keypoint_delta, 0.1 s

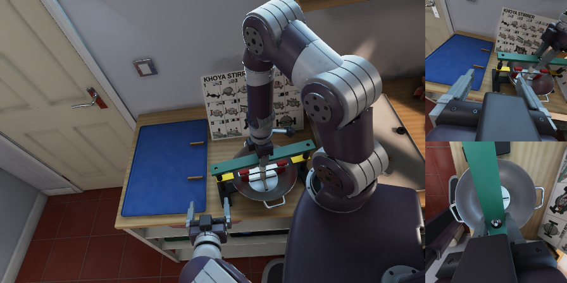R 40 755 460, 0 100 0, -19 0 98, 40. L -136 709 279, -5 40 92, 100 0 5, 94. Base. Camera 937, -14 80 58, 98 18 0

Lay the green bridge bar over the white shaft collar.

R500501499498500510502500490 L500500499 B500500500
